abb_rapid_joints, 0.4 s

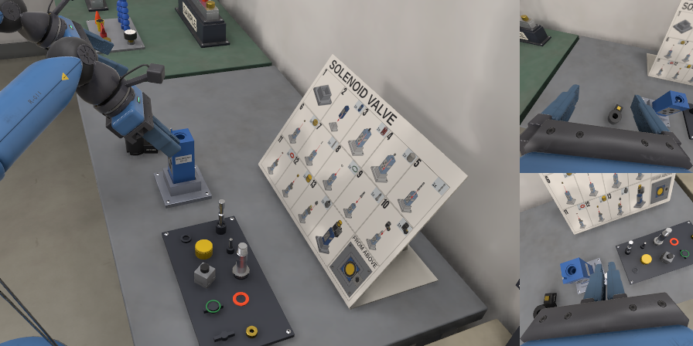R joints -46 6 93 -34 -79 -120, 490 33 172, 62 -15 -77, -23 -97 0, 10. L joints 22 -23 121 18 -46 152, 456 311 218, 81 8 -58, 4 -100 -8, 94. Torso joints 845. Base. Camera 284 -674 709, 38 68 -63, 90 -44 7
T_ROB_R: MoveAbsJ [-45.9,5.6,93.4,-33.7,-78.6,-120.0], vmax, fine, tool0;
T_ROB_R: g_MoveTo 10.2;
T_ROB_L: MoveAbsJ [21.6,-23.4,121.2,18.4,-45.8,152.1], vmax, fine, tool0;
T_ROB_L: g_MoveTo 94.0;
Set_torso [845.0];
Set_base [0.0,0.0,0.0];

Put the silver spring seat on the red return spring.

T_ROB_R: MoveAbsJ [-46.3,6.1,93.4,-33.8,-79.5,-119.7], vmax, fine, tool0;
T_ROB_R: g_MoveTo 0.0;
T_ROB_L: MoveAbsJ [21.7,-23.4,121.2,18.5,-45.8,152.0], vmax, fine, tool0;
Set_base [0.1,0.1,0.0];
